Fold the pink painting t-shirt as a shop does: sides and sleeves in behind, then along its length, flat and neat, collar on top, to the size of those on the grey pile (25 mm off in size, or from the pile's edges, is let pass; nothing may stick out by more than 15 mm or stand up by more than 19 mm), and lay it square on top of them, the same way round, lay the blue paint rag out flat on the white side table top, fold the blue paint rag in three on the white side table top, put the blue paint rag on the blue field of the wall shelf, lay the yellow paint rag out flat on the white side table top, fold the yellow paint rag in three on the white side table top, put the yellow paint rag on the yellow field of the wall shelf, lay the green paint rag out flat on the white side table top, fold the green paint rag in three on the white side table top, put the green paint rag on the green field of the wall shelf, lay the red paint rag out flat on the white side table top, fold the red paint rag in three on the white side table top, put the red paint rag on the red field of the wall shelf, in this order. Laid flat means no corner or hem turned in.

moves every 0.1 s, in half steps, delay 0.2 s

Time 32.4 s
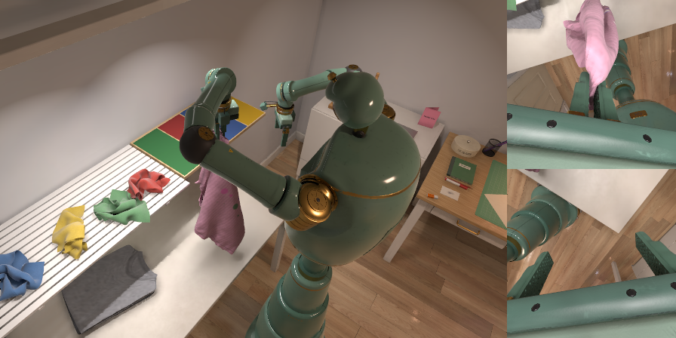C544 R551739546500600500484500599110e617679575 L491696487500600500591500541008e482642415

hold
hold
hold
hold
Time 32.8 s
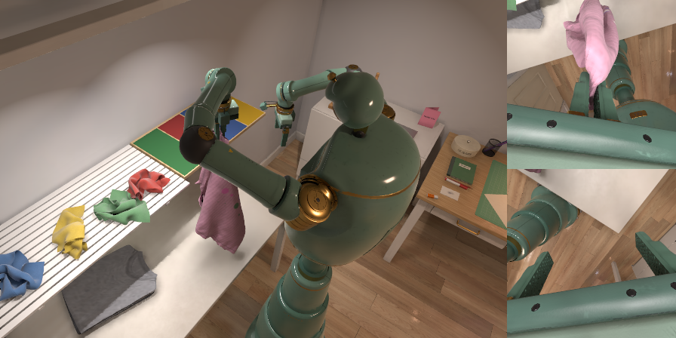C544 R551739546500600500484500599110e617679575 L491696487500600500591500541008e482642415

hold
hold
hold
hold
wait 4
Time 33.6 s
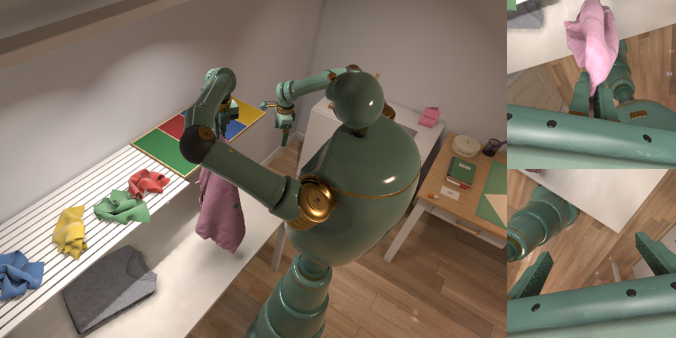C544 R551739546500600500484500599110e617679575 L491696487500600500591500541008e482642415

hold
hold
hold
hold
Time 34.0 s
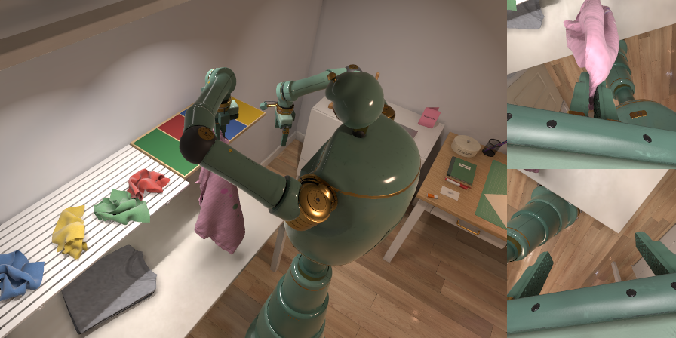C544 R551739546500600500484500599110e617679575 L491696487500600500591500541008e482642415

L501498497500506500500
L501498497500512500500
L502498496500520500500
L502498496500526500500
L501498494500528500500
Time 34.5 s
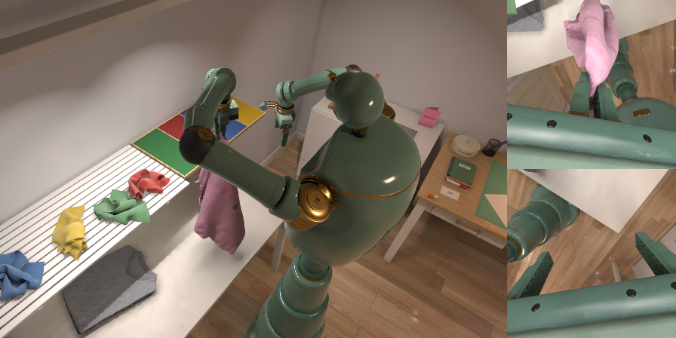C544 R551739546499600500484500599110e617679575 L491696487500600500594500535008e482642415

L501498494500528500500
L501498494500530500500
L501498494500530500500
L501498494500530500500
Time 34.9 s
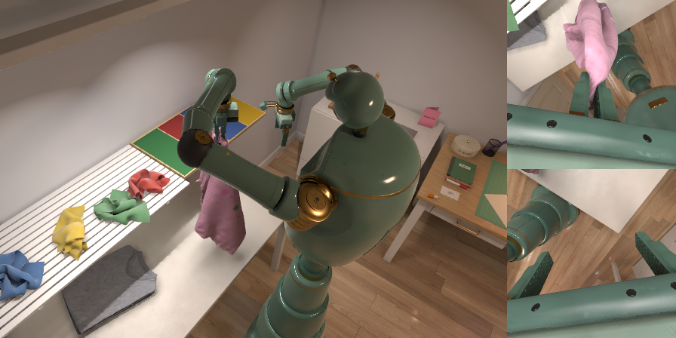C544 R551739546499600500484500599110e617679575 L491696486500600500599500511008e481645414

L502498496500528500500
L502498496500528500500
L502498496500530500500
L501498494500530500500
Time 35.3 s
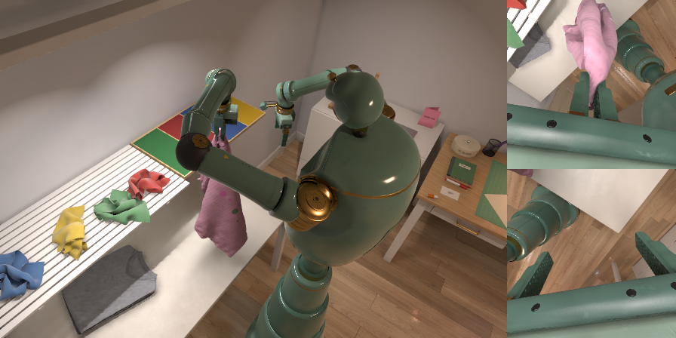C544 R551739546499600500484500599110e617679575 L491696485500600500600500492007e480647414

L501498494500528500500
L501498494500528500500
L500498496500530500500
L500498496500530500500
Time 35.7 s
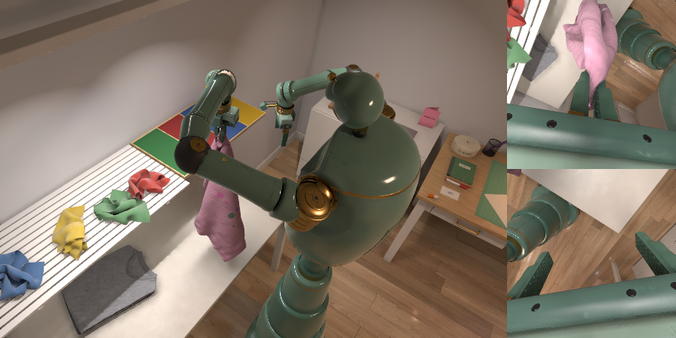C544 R551739546499600500484500599110e617679575 L491696484500600500595500468007e479650414

L501498494500528500500
L503498493500528500500
L504498495500530500500
L502498496500530500500
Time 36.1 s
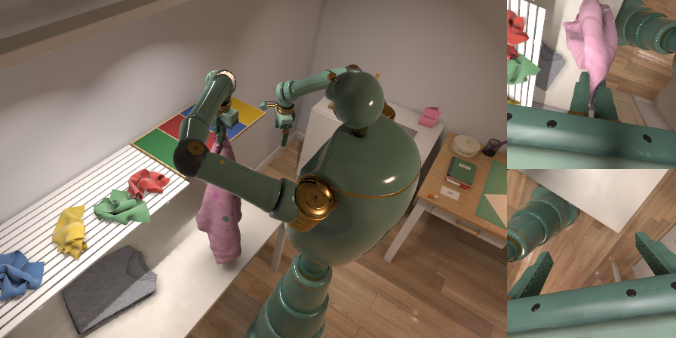C544 R551739546499600500484500599110e617679575 L491696483500600500585500447007e478652413

L502498496500530500500
L501500494500528500500
L501498494500528500500
L501498494500528500500
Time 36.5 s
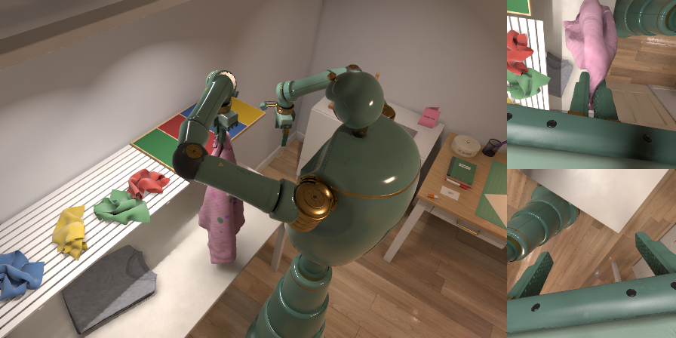C544 R551739546499600500484500599110e617679575 L491696483500600500571500430007e477654413

L501496494500530500500
L501498494500530500500
L501500494500528500500
L502498496500528500500
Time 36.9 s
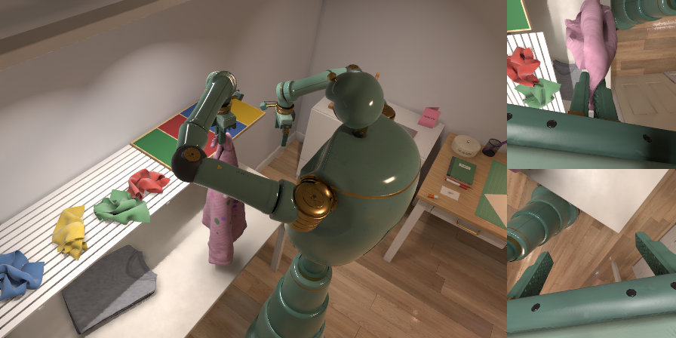C544 R551739546499600500484500599110e617679575 L491695482500600500556500417007e477655413

L502498496500528500500e497516502
L502498496500522500500
L501498497500516500500
L501498497
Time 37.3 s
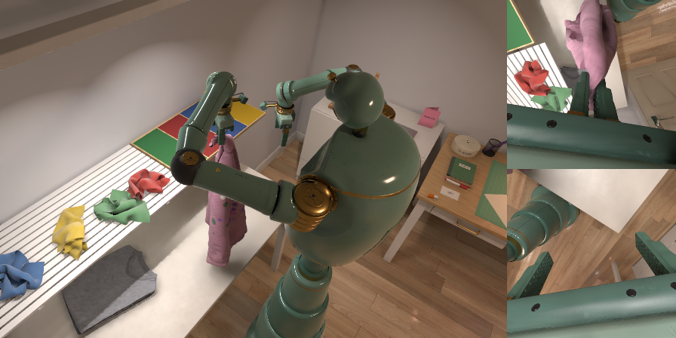C544 R551739546499600500484500599110e617679575 L491695481500600500538500407007e476658413

hold
hold
hold
hold
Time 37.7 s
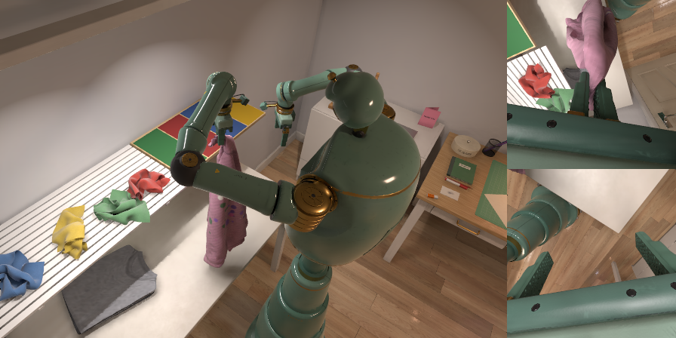C544 R551739546499600500484500599110e617679575 L491695481500600500533500406007e476659412

hold
hold
hold
hold
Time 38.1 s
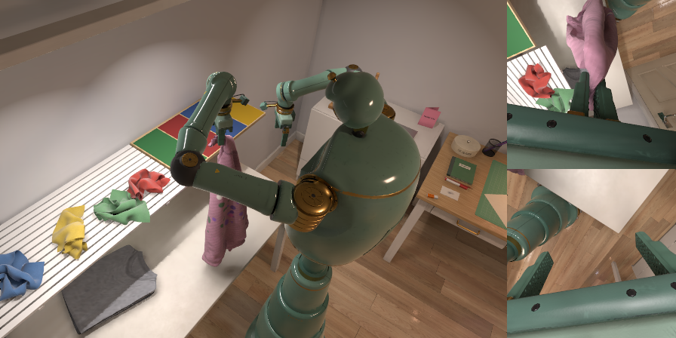C544 R551739546499600500484500599110e617679575 L491695481500600500533500406007e476659412

hold
hold
hold
hold
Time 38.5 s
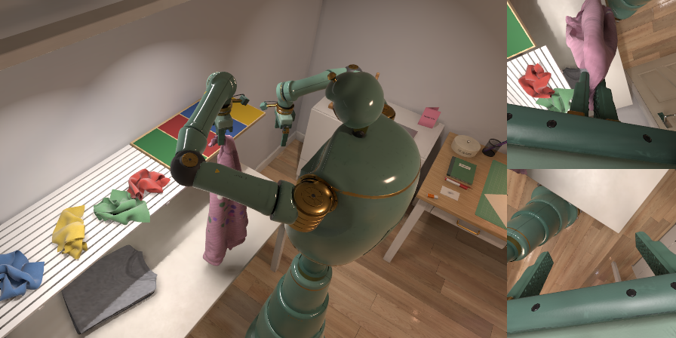C544 R551739546499600500484500599110e617679575 L491695481500600500533500406007e476659412

hold
hold
hold
hold
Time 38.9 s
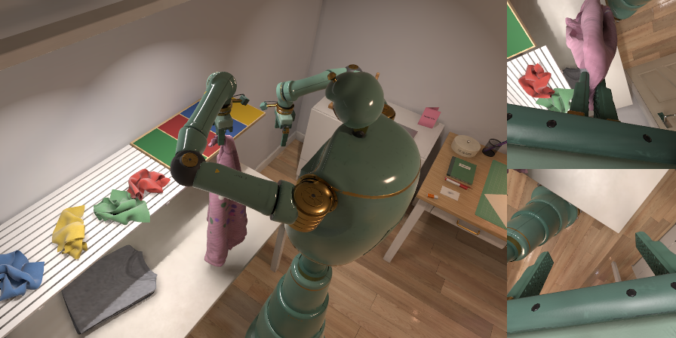C544 R551739546499600500484500599110e617679575 L491695481500600500533500406007e476659412

hold
hold
hold
R497500495498498504500 L502498499499506498500
R491498489495496510496 L502500499499512498500
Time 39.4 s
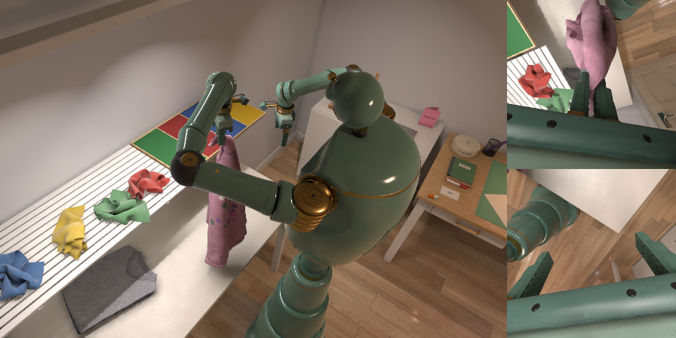C544 R551739546499600500484500599110e617679575 L491695481500600500533500406007e476659412

R484498482492494517500 L500500500500520500500
R480498475489492524497 L502498499500526500500
R479500473486492527500 L502498499500528500500
R479498473486492527497 L502498499500528500500
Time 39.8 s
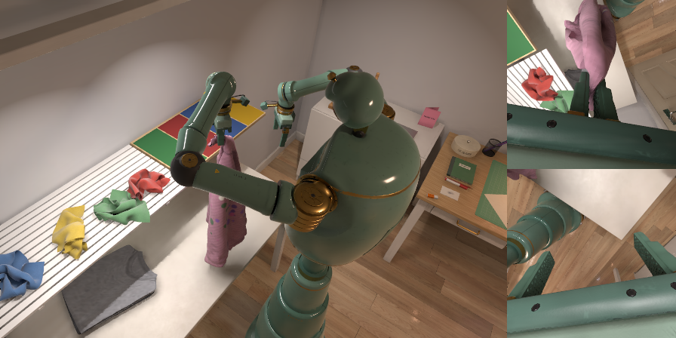C544 R549739544492600496481502598106e619681575 L491696481500600499525499403007e476660413

R479496473486492527500 L503498498502528499500
R478496472486492527497 L502500499500528500500
R479496473486492527500 L500500500500528500500
R476496473486492527497 L500498500500528500500e500500500
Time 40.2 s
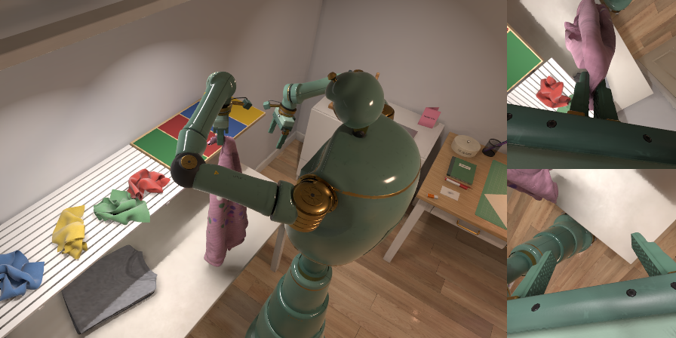C544 R543739537471594484473508596097e626686574 L491695481500600500501500400007e476663414

R476496473486492527500 L502498499500526500500
R479496473486492527497 L502498499500526500500e499498498
R479494473486492527500 L502500499500528500500
R479496473485492526497 L502500499500528500500e500498500
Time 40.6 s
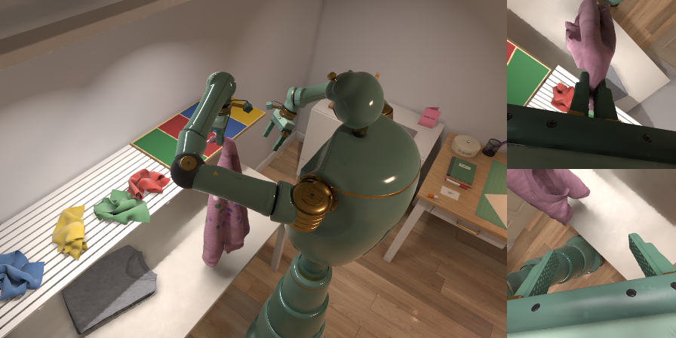C544 R538738532455585472465511593091e630689573 L491696481500600500481500402007e476663414

R480496475485492526500 L502500499500528500500
R481494474485492528497 L500496500500528500500e502498499
R480494472486492527500 L500498500500528500500
R480494472486492527497 L502498499500528500500e500498500
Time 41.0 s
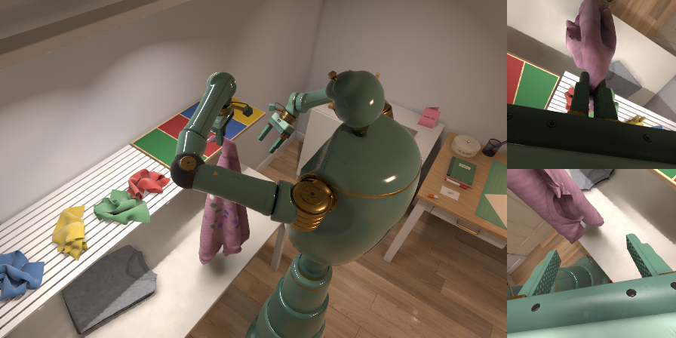C544 R533737526442571461457513589085e633693572 L491696481500600500460500408007e476663414

R480492472486492527500 L502498499500528500500
R483494473485492526497 L501500497500526500500e499500498
R483494473485492526500 L500500500500526500500
R481492474486492527497 L500498500500528500500e500498500
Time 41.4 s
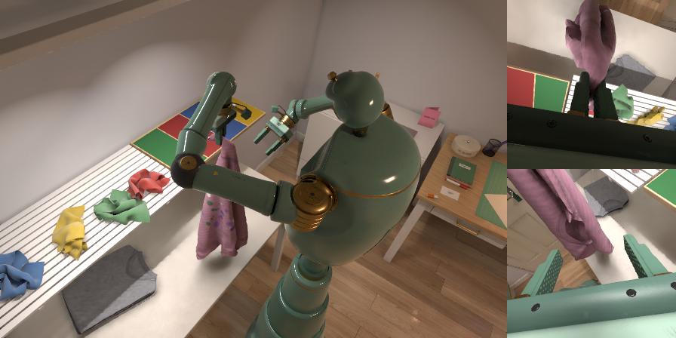C544 R528736520432553450448513585079e634698570 L491696481500600500442500419007e476663414

R481492474486492527500 L502500499499528498500
R484494475486492527497 L502500499500526500500e501500497
R486494473488492526500 L502500499502528499500
R486492473488492526497 L502498499500528500500e500498500
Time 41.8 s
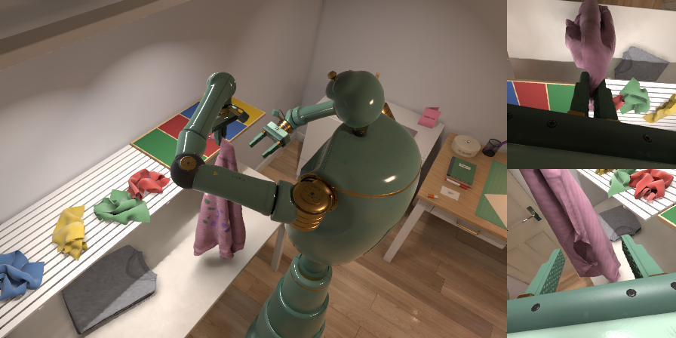C544 R525734515427536442442511580076e634704568 L491696481500600499428500431007e476663414

R483490473486492527500 L499496498500528500500
R484490475486492527500 L501498497500526500500e499498498
R487492475486492527500 L502500499500526500500
R487494475488494526496 L502498499500526500500e500498500
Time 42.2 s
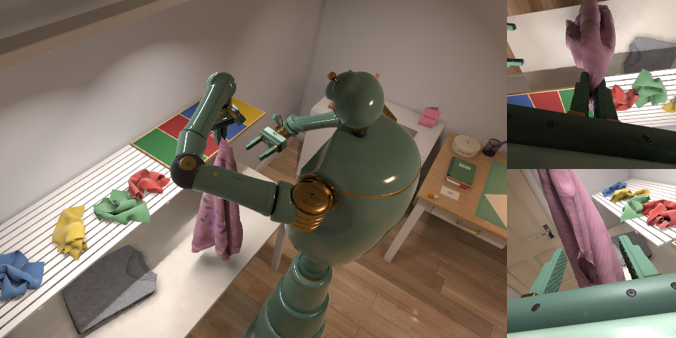C544 R521733509426512434434506575070e632723557 L491696481500600500414500450007e475664414

R490496480489496521500 L502500499500522500500
R493494485492496514500 L502498499500514500500
R497496492495498508500 L502498499500508500500
hold
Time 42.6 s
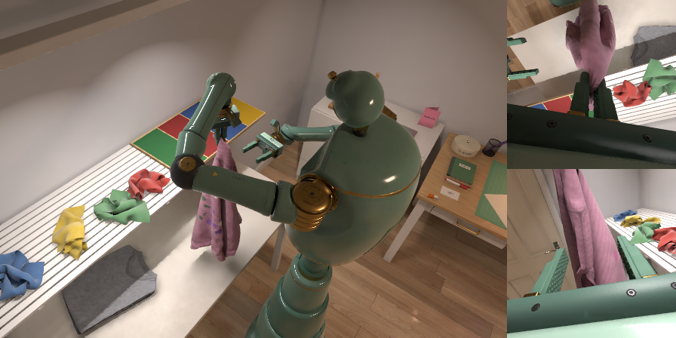C544 R518732504428495431431501572066e630732549 L492696481500600500407500464007e475664414

hold
hold
hold
hold
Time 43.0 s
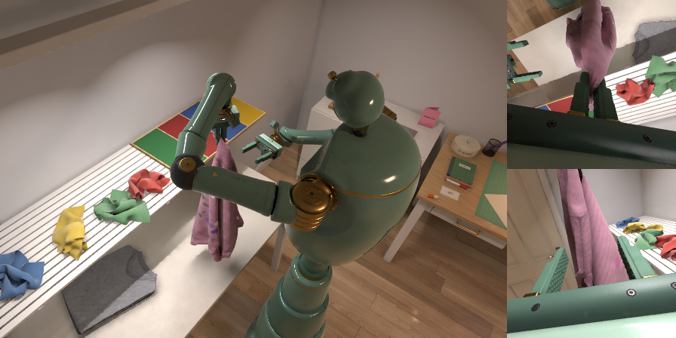C544 R518731504429491430430500571066e629734547 L492696481500600500405500468007e475664414

R501500497
hold
hold
hold
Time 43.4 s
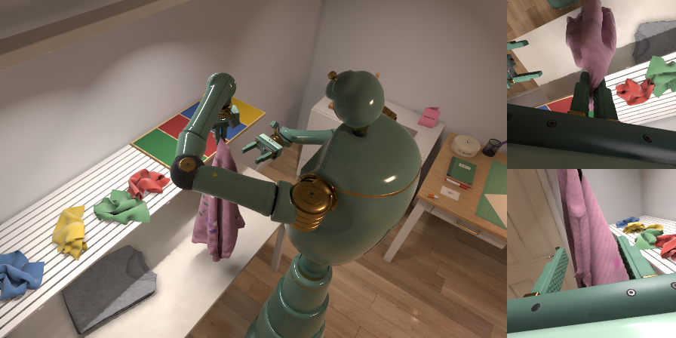C544 R518731503429491430430500571066e629734547 L492696481500600500405500468007e475664414

hold
hold
hold
hold
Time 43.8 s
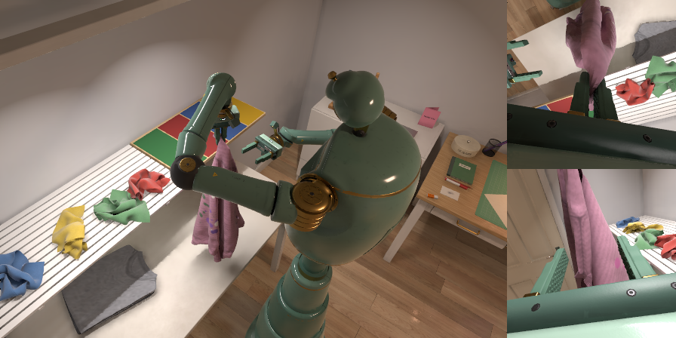C544 R518731503429491430430500571066e629734547 L492696481500600500405500467007e475664414

hold
hold
hold
hold
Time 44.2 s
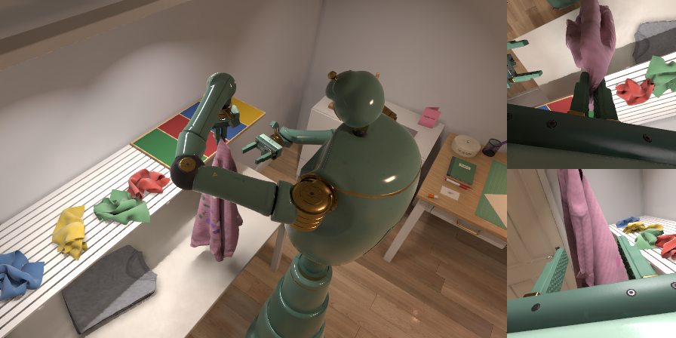C544 R518731503429491430430500571066e629734547 L492696481500600500405500467007e475664414

hold
hold
hold
hold
hold
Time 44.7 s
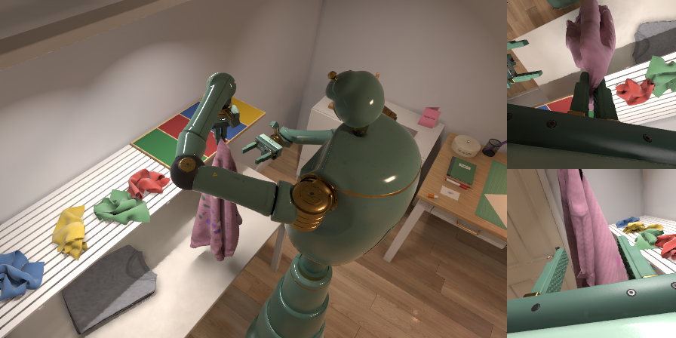C544 R518731503429491430430500571066e629734547 L492696481500600500405500467007e475664414

hold
hold
hold
hold
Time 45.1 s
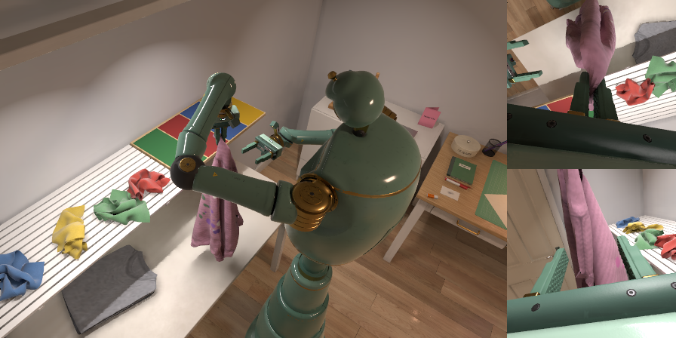C544 R518731503429491430430500571066e629734547 L492696481500600500405500467007e475664414

hold
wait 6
R501498497500500500503
R495494489498498501500
R487488480497494502491
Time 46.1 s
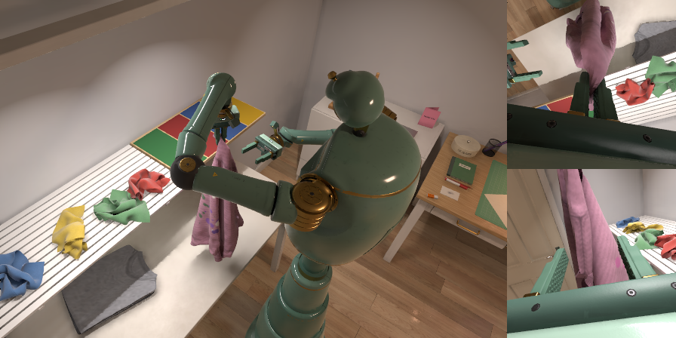C544 R518731503429491430430500571066e629734547 L492696481500600500405500467007e475664414

R480482468494490506500
R476476458491488508495
R473474453491488508500
R474476455491488508500e450524470
